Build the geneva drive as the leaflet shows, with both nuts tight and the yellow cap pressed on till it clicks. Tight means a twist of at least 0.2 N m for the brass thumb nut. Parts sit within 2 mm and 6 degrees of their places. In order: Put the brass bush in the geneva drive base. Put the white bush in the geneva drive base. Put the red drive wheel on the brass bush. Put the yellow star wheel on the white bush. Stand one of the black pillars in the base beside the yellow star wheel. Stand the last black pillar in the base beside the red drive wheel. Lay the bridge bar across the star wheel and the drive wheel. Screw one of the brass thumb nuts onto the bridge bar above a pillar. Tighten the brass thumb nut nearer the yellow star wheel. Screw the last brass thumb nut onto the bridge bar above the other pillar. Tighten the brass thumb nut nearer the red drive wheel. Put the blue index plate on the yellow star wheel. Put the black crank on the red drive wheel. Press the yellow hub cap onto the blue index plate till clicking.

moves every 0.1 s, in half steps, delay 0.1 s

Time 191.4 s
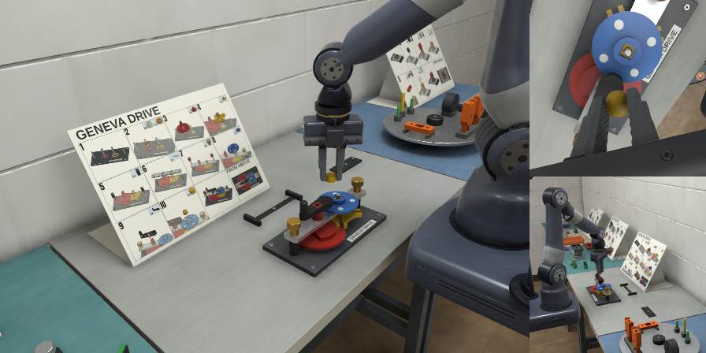C528 R529608446499600499600501499021e589493428

R523546532502490498500
R510536512
R504522502
hold
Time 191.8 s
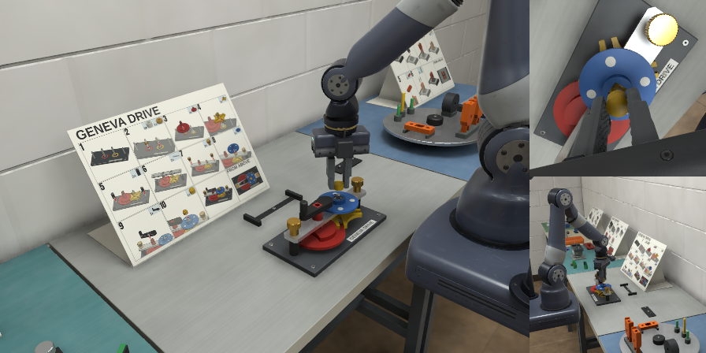C528 R533617452500600500600500506021e584494432

hold
hold
R500502500
R500508500
R502510500
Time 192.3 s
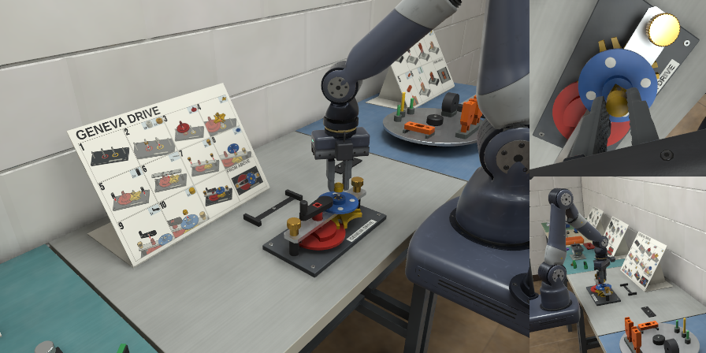C528 R533617452500600501600500506021e584494432

R502510500498500500500
R502510500
R502510502
R502510500
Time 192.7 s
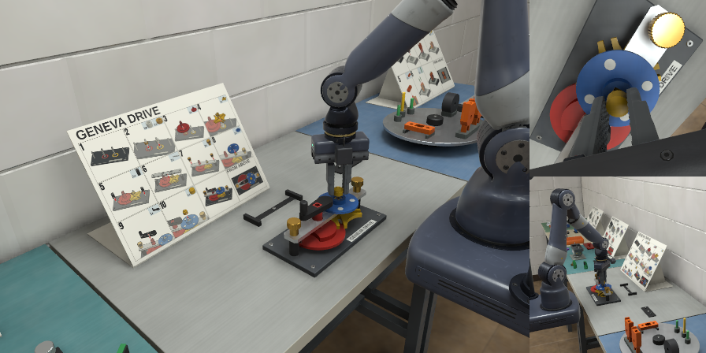C528 R533620452500600500600500506021e582495433

R502512500
R502512500
R500512500
R500516500
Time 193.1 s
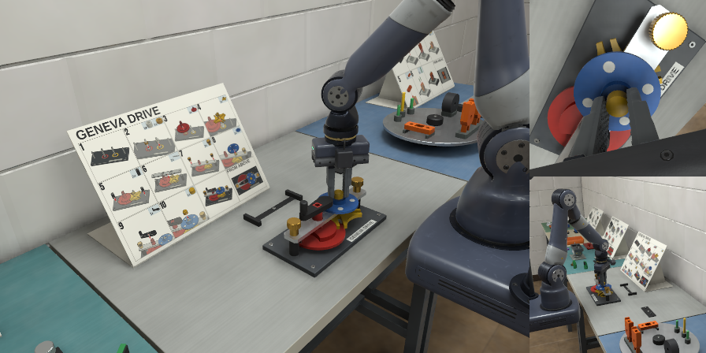C528 R534622452500600500600500506021e580495433

R500520500
R500500500
hold
hold
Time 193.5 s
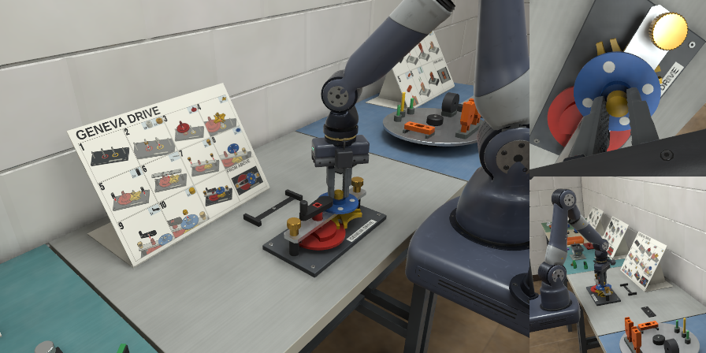C528 R534622452500600500600500506021e580495433

hold
hold
hold
R500498500
R500496500
hold
hold
hold
R502500500
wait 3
R502500500500500500513
hold
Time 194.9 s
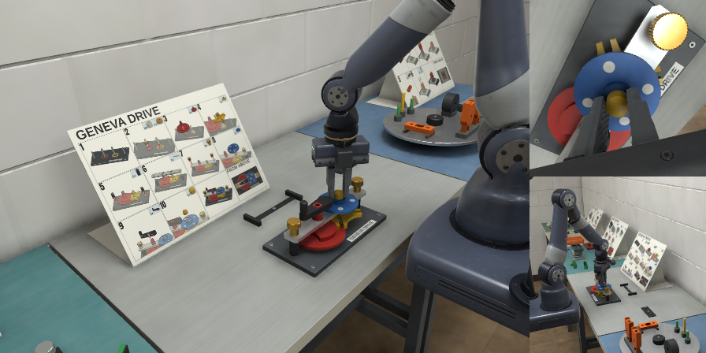C528 R534622452500600500600500506025e580495433

hold
hold
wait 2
R500472498500498500540
R500442492500498500540
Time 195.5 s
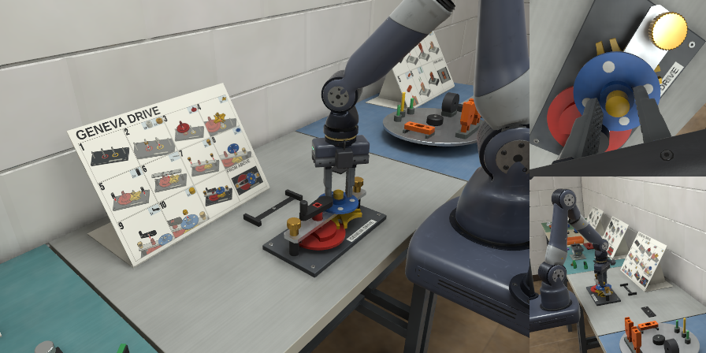C528 R534622452500600500600500506034e580495433

R507422470500492500540
R509414450500486500540
R509420444500484500540
R509434450500486500540
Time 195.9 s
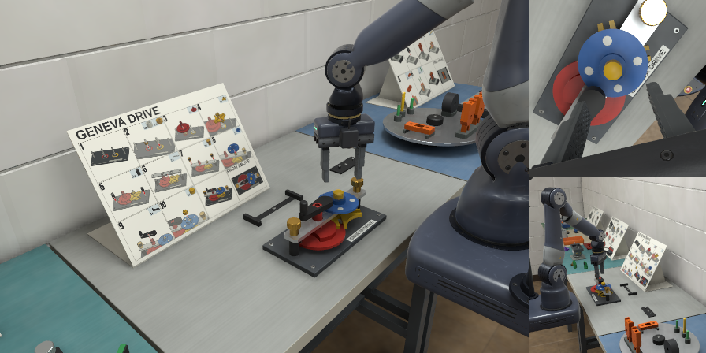C528 R534606445500600500599500512063e595492427

R507452462498492500538
R505468474498496500500
R502482486
hold
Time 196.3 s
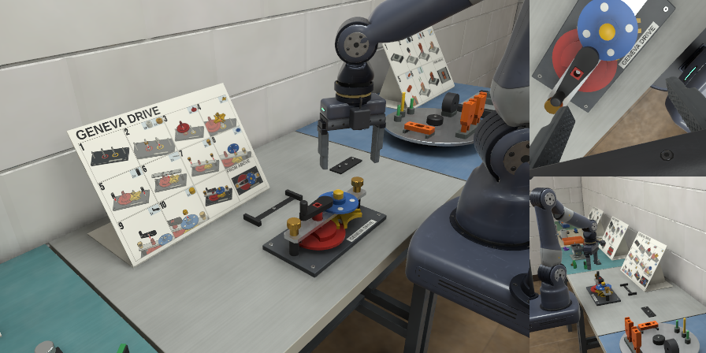C528 R536595437500600500598500519099e606491423

hold
hold
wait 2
R500500502
hold
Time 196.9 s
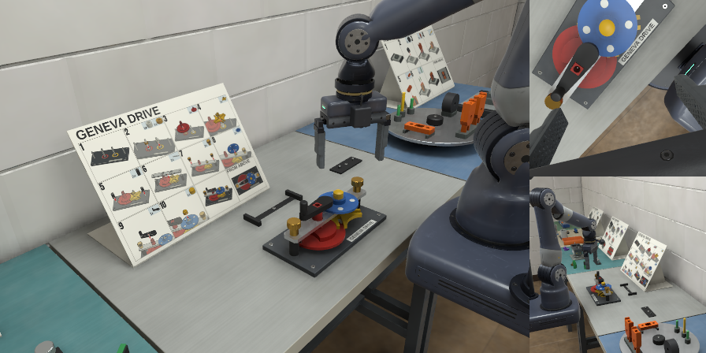C528 R536594436500600500598500519110e606491423

hold
hold
hold
hold
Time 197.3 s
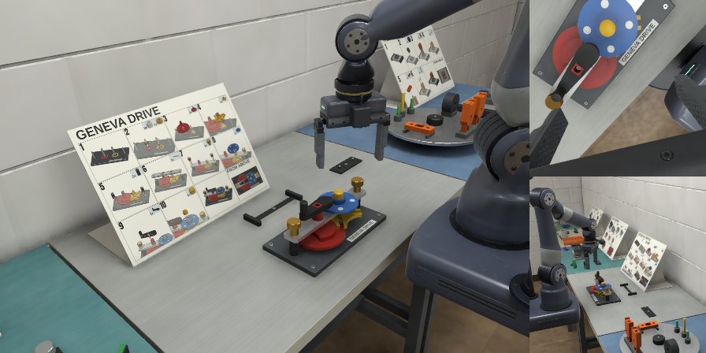C528 R536594436500600500598500519110e606491423

hold
hold
hold
hold
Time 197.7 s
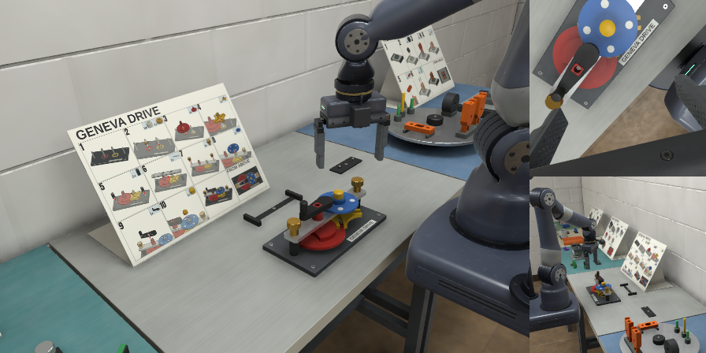C528 R536594436500600500598500519110e606491423

done
